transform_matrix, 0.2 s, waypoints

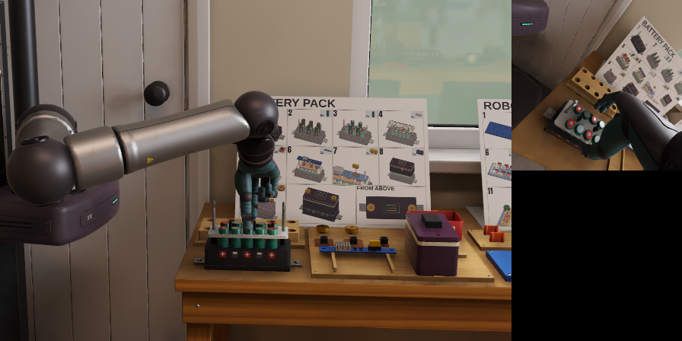R 448 5 80, 0 -1 -100, -17 99 -1, 72, tips 15 4 124, 24 90 125, 6 90 126, -10 40 64, -22 39 57. Base. Camera 734 -1326 475, -20 96 -22, 98 20 1
matrix: -0.986 -0.169 0.003 0.448 -0.169 0.986 -0.010 0.005 -0.002 -0.010 -1.000 0.080; gripper: 0.072; thumb: 0.015 0.004 0.124; index: 0.024 0.090 0.125; middle: 0.006 0.090 0.126; ring: -0.010 0.040 0.064; little: -0.022 0.039 0.057
base: 0.000 0.000 0.000

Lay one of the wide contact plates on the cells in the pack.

matrix: -0.987 -0.159 -0.001 0.448 -0.159 0.987 -0.002 0.005 0.002 -0.002 -1.000 0.079; gripper: 0.069; thumb: 0.015 -0.006 0.124; index: 0.018 0.100 0.125; middle: 0.005 0.057 0.105; ring: -0.010 0.040 0.066; little: -0.021 0.039 0.059
